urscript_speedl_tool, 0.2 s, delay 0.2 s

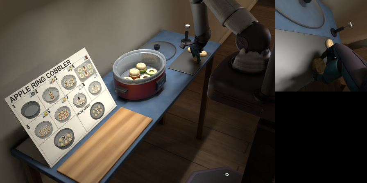R 312 868 1477, 23 97 5, -24 0 97, 29, tips 15 15 124, 14 75 125, 6 43 68, -10 40 60, -21 40 54. Base. Camera 890, -1 59 81, 100 2 0

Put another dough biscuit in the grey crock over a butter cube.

speedl(in_tool([-0.024, -0.003, -0.156, 0.00, 0.00, 0.00]), a=5)
rq_move(217)
set_thumb([0.000, 0.000, 0.000])
set_index([0.000, 0.000, 0.000])
set_middle([0.000, 0.000, -0.007])
set_ring([0.000, 0.000, 0.000])
set_little([-0.002, 0.005, -0.005])
set_base([0.000, 0.000, 0.00])
